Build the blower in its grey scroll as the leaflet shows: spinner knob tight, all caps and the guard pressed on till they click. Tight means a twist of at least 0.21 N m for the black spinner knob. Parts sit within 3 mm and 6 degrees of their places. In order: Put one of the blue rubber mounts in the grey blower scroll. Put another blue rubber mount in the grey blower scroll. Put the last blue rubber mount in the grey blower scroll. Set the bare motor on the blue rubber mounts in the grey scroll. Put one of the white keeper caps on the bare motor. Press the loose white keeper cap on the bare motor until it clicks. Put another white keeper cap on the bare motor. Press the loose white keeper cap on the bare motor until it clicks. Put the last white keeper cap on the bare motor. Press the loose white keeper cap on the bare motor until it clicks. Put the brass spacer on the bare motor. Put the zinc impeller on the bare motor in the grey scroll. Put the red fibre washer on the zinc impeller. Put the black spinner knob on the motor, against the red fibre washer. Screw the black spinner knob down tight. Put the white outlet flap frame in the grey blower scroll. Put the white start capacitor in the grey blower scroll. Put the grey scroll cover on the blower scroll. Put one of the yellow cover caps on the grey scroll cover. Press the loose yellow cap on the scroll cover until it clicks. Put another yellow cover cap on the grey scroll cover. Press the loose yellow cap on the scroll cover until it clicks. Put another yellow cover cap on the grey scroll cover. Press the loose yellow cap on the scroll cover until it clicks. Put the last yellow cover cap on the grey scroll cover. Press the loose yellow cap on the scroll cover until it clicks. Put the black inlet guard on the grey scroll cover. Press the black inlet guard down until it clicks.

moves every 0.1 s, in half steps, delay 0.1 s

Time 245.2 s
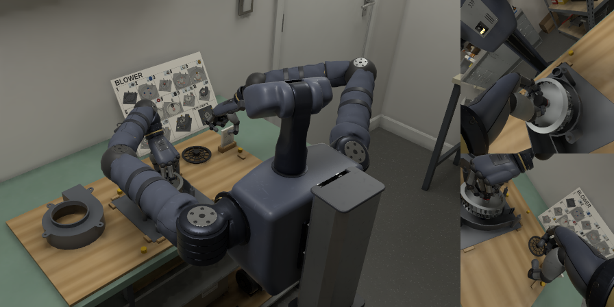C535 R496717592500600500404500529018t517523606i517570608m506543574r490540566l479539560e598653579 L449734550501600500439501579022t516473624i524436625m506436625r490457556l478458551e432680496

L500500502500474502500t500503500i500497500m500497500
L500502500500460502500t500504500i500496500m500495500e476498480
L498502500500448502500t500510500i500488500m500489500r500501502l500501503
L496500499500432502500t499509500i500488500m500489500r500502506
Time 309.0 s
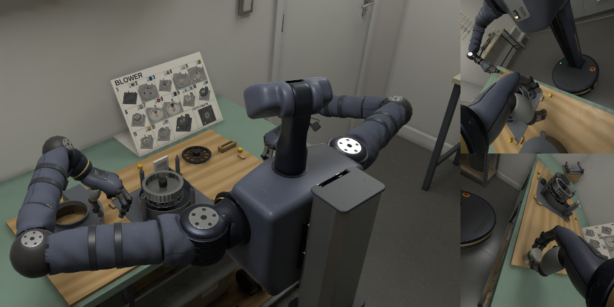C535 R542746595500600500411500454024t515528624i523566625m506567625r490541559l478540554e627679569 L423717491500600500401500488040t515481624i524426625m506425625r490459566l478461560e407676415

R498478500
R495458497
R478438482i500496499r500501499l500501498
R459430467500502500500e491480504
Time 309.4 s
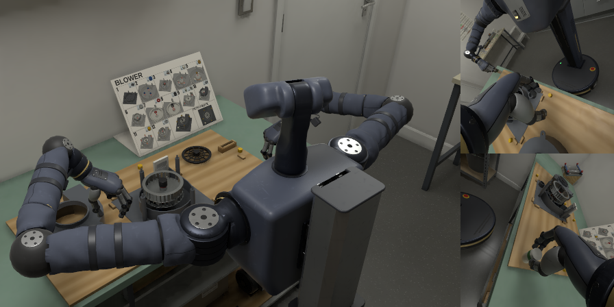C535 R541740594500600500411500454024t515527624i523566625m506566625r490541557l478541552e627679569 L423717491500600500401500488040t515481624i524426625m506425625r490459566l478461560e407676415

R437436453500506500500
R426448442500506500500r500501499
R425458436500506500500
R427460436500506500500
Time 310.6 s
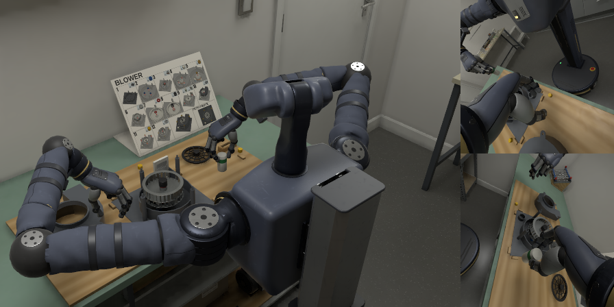C535 R493714555500600500406501466024t515528624i524565625m506566625r490543556l478542550e595658582 L423717491500600500401500488040t515481624i524426625m506425625r490459566l478461560e407676415

R418494434500508502500
R418496434500506502500
R418500434500506500500e392462479
R418506432500508500500e390464468
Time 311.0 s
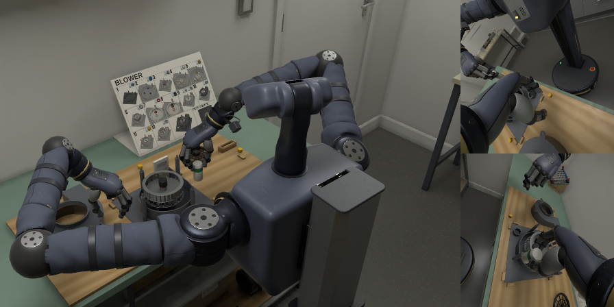C535 R473713538501600500404501471023t515528624i524565625m506566625r490543556l478542550e566646579 L423717491500600500401500488040t515481624i524426625m506425625r490459566l478461560e407676415

R418512432500508502500e394472463
R420518433500508502500t499509498
R430538441501508502500
R442560452501506502500
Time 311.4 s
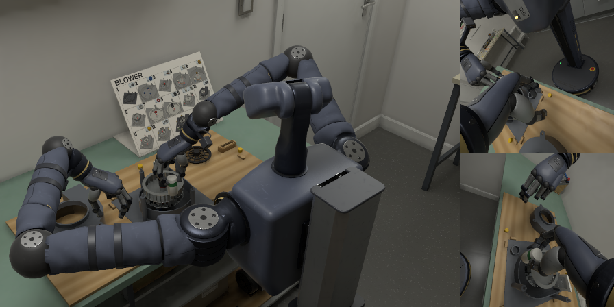C535 R458716525501600500403501476023t515528624i524565625m506567625r490543556l478542550e548642573 L423717491500600500401500488040t515481624i524426625m506425625r490459566l478461560e407676415

R460578471
R477586486
R493574496
R501552502e490552516
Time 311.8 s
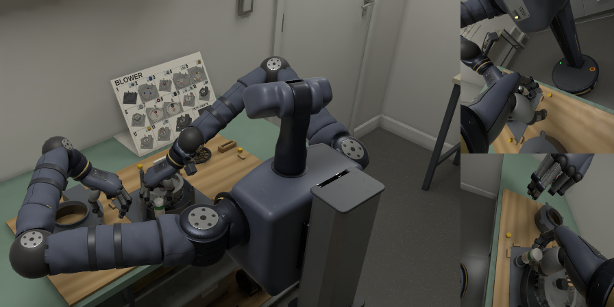C535 R450735519500600500403500478023t514527624i524565625m506567625r490543556l478542550e531651568 L422717491500600500401500488040t515481624i524426625m506425625r490459566l478461560e407676415

R503526503e500538516
R502508500
hold
hold
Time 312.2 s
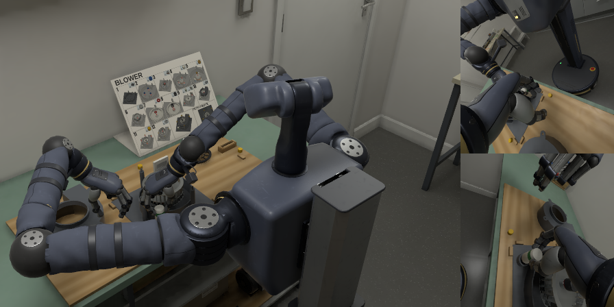C535 R450738519500600500403500478023t514527624i524565625m506567625r490543556l478542550e531656570 L423717491500600500401500488040t515481624i524426625m506425625r490459566l478461560e407676415

R502502500
R503508503501500502500
R503512503503500503500
R502512500
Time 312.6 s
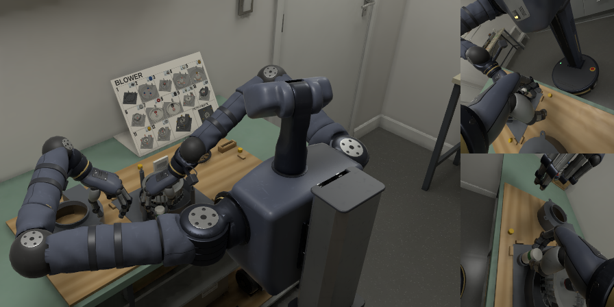C535 R451739519499600501403499478023t514527624i524565625m506567625r490543556l478542550e531657571 L423717491500600500401500488040t515481624i524426625m506425625r490459566l478461560e407676415

R502510499
R500512500
R500512500
R500512500t501510498i499497500m501494498
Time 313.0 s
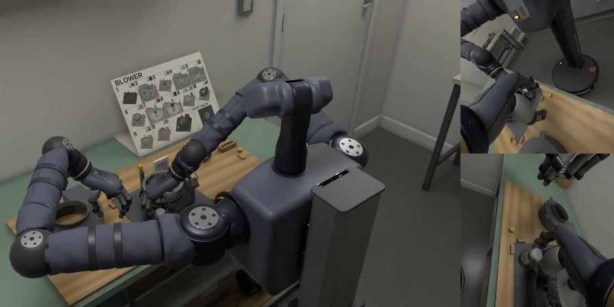C535 R451742519499600502403499478023t514527624i524565625m506567625r490543556l478542550e531659571 L423717491500600500401500488040t515481624i524426625m506425625r490459566l478461560e407676415

R502510500
R502510500
R502510500
R500512500
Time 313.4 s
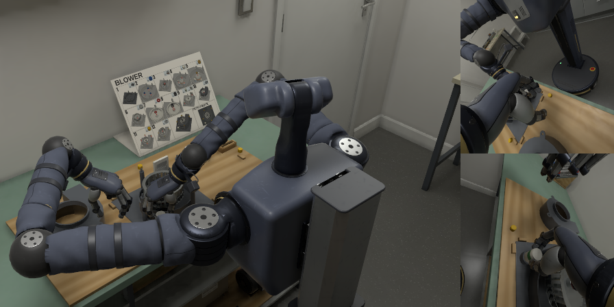C535 R451745520499600502403499478024t515528624i523565625m507567626r490543556l478542550e530661572 L423717491500600500401500488040t515481624i524426625m506425625r490459566l478461560e407676415

R500510500
hold
hold
Rt500505499i500499500m500497499 L495480497
R502502500t500499500i500499500m500499500 L488462489500498500500
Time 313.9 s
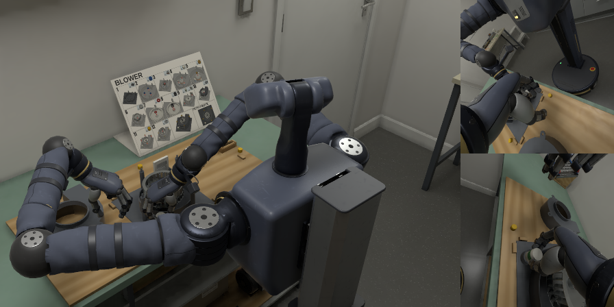C535 R451746520498600502403499478023t515528624i523565625m507567625r490543556l478542550e530662572 L423717491500600500401500488040t515481624i524426625m506425625r490459566l478461560e407676415

R502500500t500498500i500502500m500502500 L475462469500486500500
R502496500t500497500i500503500m500503500 L460476447500472500500
R500478500t500496500i500504500m500504500 L445486431500466500500
R494456500t500494500i500507500m500506500r500499502l500499501e506460491 L441490423500464500500
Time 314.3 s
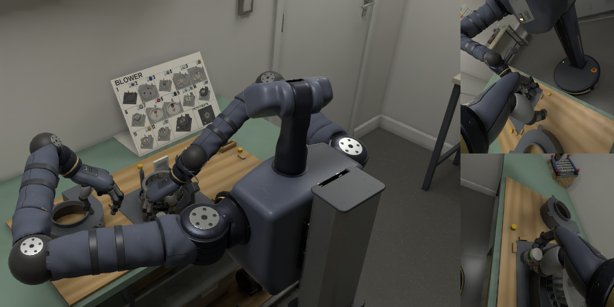C535 R451745520499600502403499478028t515525624i524567625m507569626r490543556l478542550e530662572 L417710485500600500402500478040t515481624i524426625m506425625r490459566l478461560e409676408

R473442501499500504500r500497503l501498505e500458485 L441494423500464500500
R447440505496500507500r500498506l501499504e490472483 L441498423500464500500
R419456509495498511500r500499504l501498504e476496482 L445512431500466500500
R401478510497498514500m499500500r500500503l500499504e460520478 L452526443498470501500
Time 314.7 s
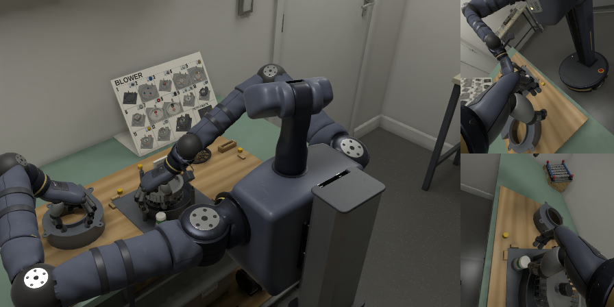C535 R445734520496600501403496478039t515520624i524574625m507574626r490540559l478540554e530655569 L404709468500600501412501453040t515481624i524426625m506425625r490459566l478461560e416678392

R396490511496498516500r500500502l500499504e454536476 L471536466498482501500
R398492512494498517500r500500502l500501503 L487538486
R401490510494498517500r500500502l501500502e459572484 L499524498500500500500
R403492511496498516500r500500502e459594482
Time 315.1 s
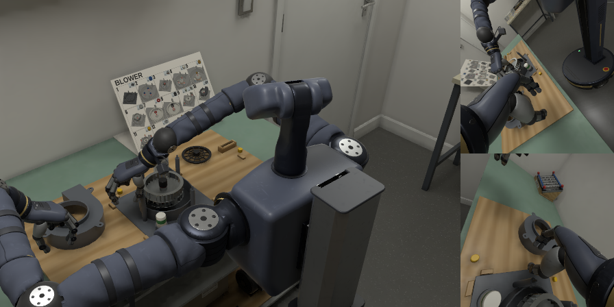C535 R423730522485599497404485476040t515519624i524574625m506575626r490540563l478539558e521661564 L397716459500600500420500440040t515481624i524426625m506425625r490459566l478461560e420680386

R413512511496500516500r500500502e463608476 L502500500e500500500
R426532508497500514500r500500502e467608469
R455544507e482586475
R484544504e495560486
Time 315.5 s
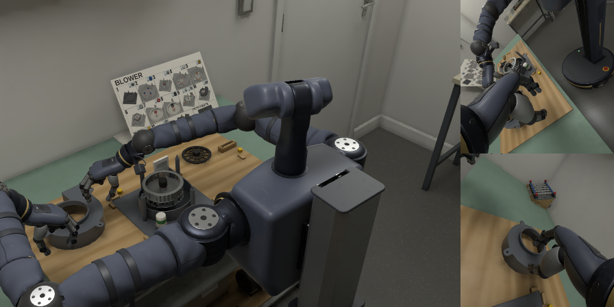C535 R402733524475597493406474476040t515519624i524574625m506575626r490540566l479539560e512687558 L397717459500600500420500440040t515481624i524426625m506425625r490459566l478461560e420680385

R498528501e501536494
hold
hold
hold
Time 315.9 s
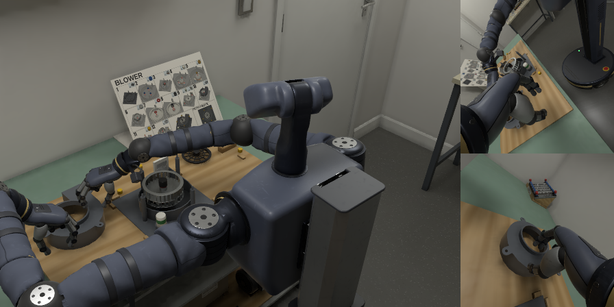C535 R401738524475596493407474476040t515519624i524574625m506575626r490540566l479539560e512691557 L397716459500600500420500440040t515481624i524426625m506425625r490459566l478461560e420679385

R500510500t500496500i500504500m500504500
R500518498t500489500i500511500m500511500
R500524498
R500524498
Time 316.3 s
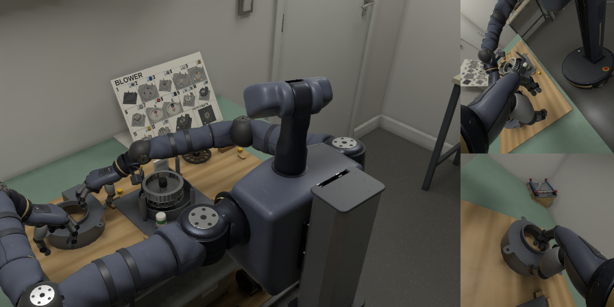C535 R401741524474596494407474476053t515513624i524581626m506581626r490540566l479539560e512693556 L397717459500600500420500440040t515481624i524426625m506425625r490459566l478461560e420680385

R500524500
R500520500
R502512500
hold
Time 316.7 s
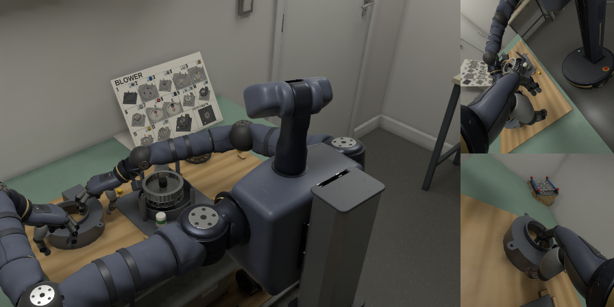C535 R401745524475596493407474476062t515509624i524585625m506585626r490540566l479539560e512695556 L397717459500600500420500440040t515481624i524426625m506425625r490459566l478461560e420680385

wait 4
R500498500
hold
hold
hold
Rt500506500i500495500m500495500
hold
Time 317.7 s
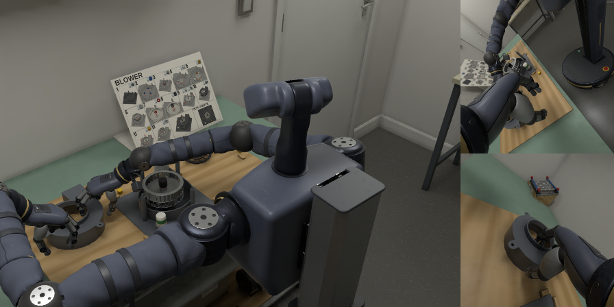C535 R401746524474596493407474476062t515508624i524585625m506585626r490540566l479539560e512696556 L397717459500600500420500440040t515481624i524426625m506425625r490459566l478461560e420680385

Ri500495500m500495500
Rt500504500i500495500m500495500
Rt500504500i500495500m500494500
Rt500504500i500495500m500494500
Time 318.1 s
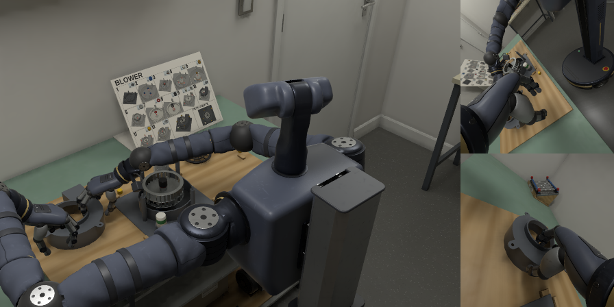C535 R401746524474596493407474476047t515516624i524577625m506577626r490540566l479539560e512696556 L397717459500600500420500440040t515481624i524426625m506425625r490459566l478461560e420680385

Rt500504500i500499500m500494500
Rt501505500i500497500m500497499
Rt501517497i499492498m500492497r500501498l500500498
Rt502529493i499486497m500487495r500500497
Rt503531492i499485497m500485495l501500497
Rt503532491i499484497m499484495r500500497
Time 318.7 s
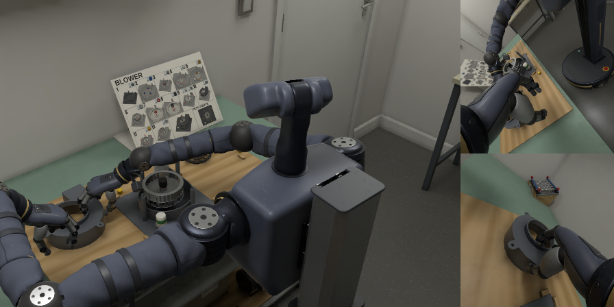C535 R401746524475597494406474476042t515518624i524575625m506575625r490540564l479539558e512696556 L397717459500600500420500440040t515481624i524426625m506425625r490459566l478461560e420680385

Rr500500497l501501497
Rr500500497
Rr500500497l500500498
Ri498484496r500500497l500500498
hold
R500488502
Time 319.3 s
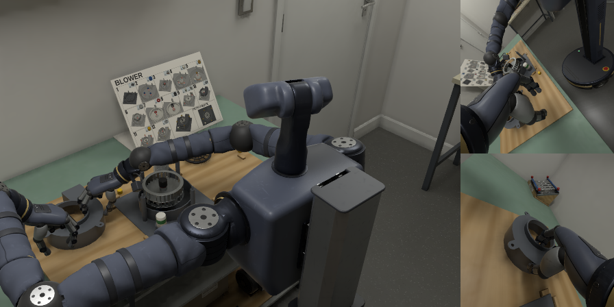C535 R401746524475597494406474476041t515518624i523575625m506575625r491540559l479539553e512696556 L397717459500600500420500440040t515481624i524426625m506425625r490459566l478461560e420680385

R500468502m500484495r499501498l500501498
R507442504
R523422508500500502500e520450534
R541416518r500502499l500501499
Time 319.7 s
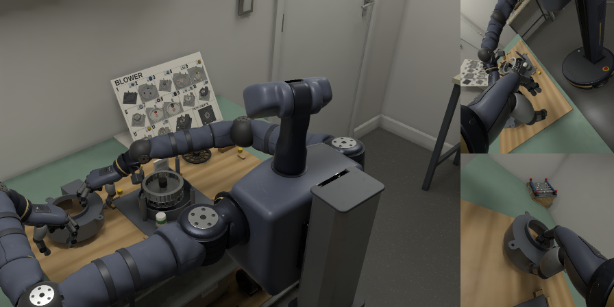C535 R402737525475597493406474476041t515518624i523574625m506574625r490541557l479541552e512692557 L397717459500600500420500440040t515481624i524426625m506425625r490459566l478461560e420680385

R556424524
R568434532
R580446536
R585454538498502500500e579474557
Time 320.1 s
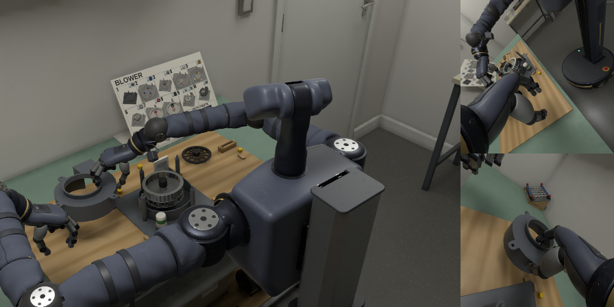C535 R415722530474596494407473476041t515518624i523574625m506574625r490542556l478541551e522682568 L397717459500600500420500440040t515481624i524426625m506425625r490459566l478461560e420680386

R587460538e582474551
R589462541e583476546 Le500502500
R589468541500500500500e589484541
R589472539e588488534 Le500506502
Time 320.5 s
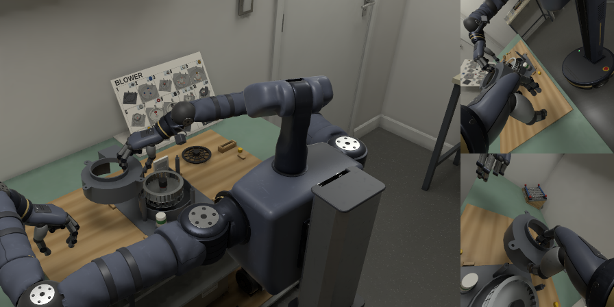C535 R434713539474596494406473477041t515518624i523574625m506574625r490542556l478541551e540677579 L397717459500600500420500440040t515481624i524426625m506425625r490459566l478461560e421679385

R591476541500502500500
R593484542
R594484544
R589498541
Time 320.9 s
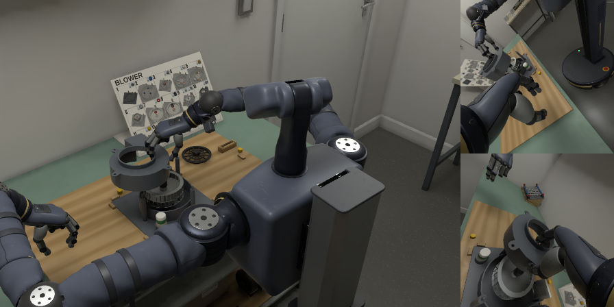C535 R453709547473596494406473479041t515518624i523574625m506574625r490542556l478541551e560675586 L397716459500600500420500440040t515481624i524426625m506425625r490459566l478461560e420680385

R578514536e587510505
R554530524
R524538512
R503532503
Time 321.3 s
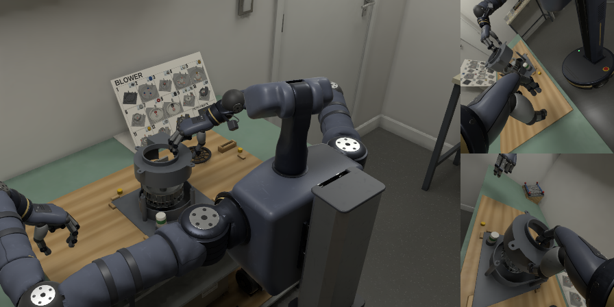C535 R467712554473596494406473478041t515518624i523574625m506574625r490542556l478541551e578677587 L398716459500600500420500440040t515481624i524426625m506425625r490459566l478461560e420680386

R498516500
R500502498500502500500
hold
R502498500
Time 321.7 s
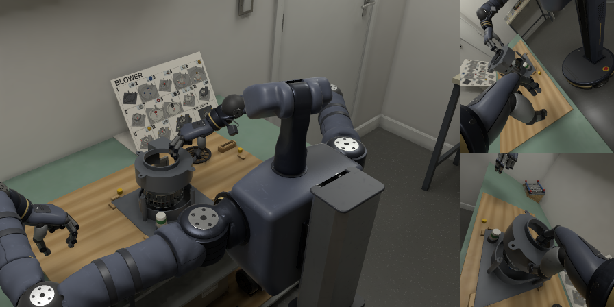C535 R467716554474596494406473479041t515518624i523574625m506574625r490542556l478541551e579680587 L397717459500600500420500440040t515481624i524426625m506425625r490459566l478461560e420680385

R500500500502500499500
R498500500505502497500
R499498498507504496500
R499498498510504494500
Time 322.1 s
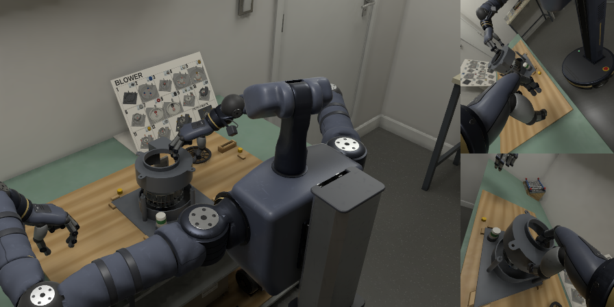C535 R467716554476597497405476480041t515518624i523574625m506574625r490542556l478541551e578679587 L397717459500600500420500440040t515481624i524426625m506425625r490459566l478461560e420680385

R499502496509504496500t502532490i499485497r500501500
R497506495507502496500
R497508497505502495500
R497510497
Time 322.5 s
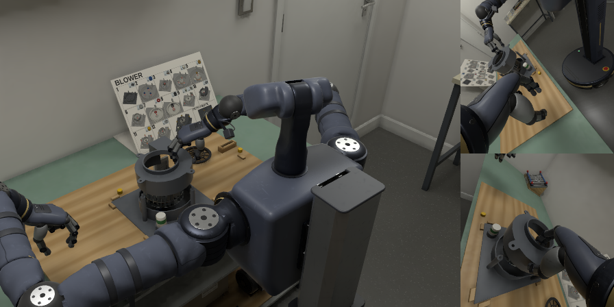C535 R467717553480598503404481481041t515519624i523574625m507575625r490543556l478541551e574677587 L397717459500600500420500440040t515481624i524426625m506425625r490459566l478461560e420680385

R499510498502500499500
hold
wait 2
R500500500
R500504500501500502500
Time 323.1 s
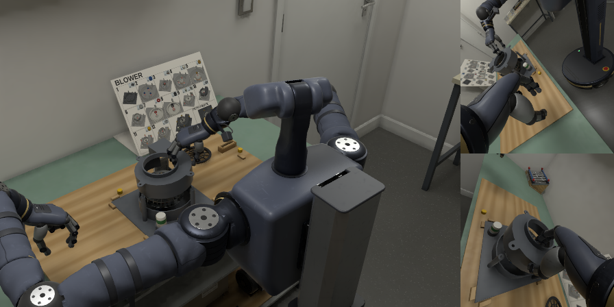C535 R467719553481598504403483480041t515519624i523574625m507575626r490543556l478541551e573677587 L397717459500600500420500440040t515481624i524426625m506425625r490459566l478461560e420680385

R499506498
R499508498
R500506498
R500504500
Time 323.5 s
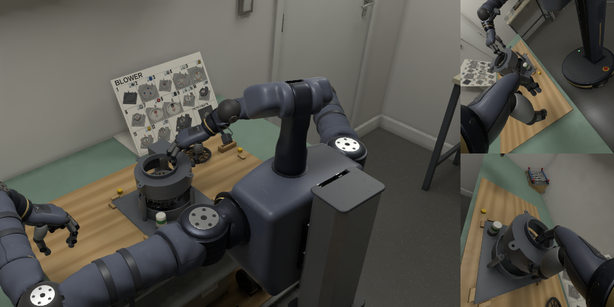C535 R466720553481598505404482480041t515519624i523574625m507575626r490543556l478541551e573678587 L397717459500600500420500440040t515481624i524426625m506425625r490459566l478461560e420680385

R500504500
R502504499
R502504499
R502502500
